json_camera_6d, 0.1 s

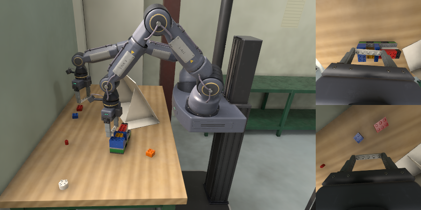R -424 -40 1248, -4 90 43, 33 -40 86, 79. L -206 110 989, -4 90 43, 20 -42 89, 79. Base. Camera 1439, 4 -90 -43
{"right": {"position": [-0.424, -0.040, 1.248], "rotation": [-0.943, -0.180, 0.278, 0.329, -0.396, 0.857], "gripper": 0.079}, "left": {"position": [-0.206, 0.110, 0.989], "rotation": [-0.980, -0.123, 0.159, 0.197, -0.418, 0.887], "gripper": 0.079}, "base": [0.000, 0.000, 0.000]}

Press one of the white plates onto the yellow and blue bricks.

{"right": {"position": [-0.424, -0.039, 1.248], "rotation": [-0.943, -0.180, 0.278, 0.329, -0.397, 0.857], "gripper": 0.069}, "left": {"position": [-0.207, 0.112, 0.992], "rotation": [-0.994, -0.083, 0.077, 0.105, -0.428, 0.897], "gripper": 0.069}, "base": [0.000, 0.000, 0.000]}
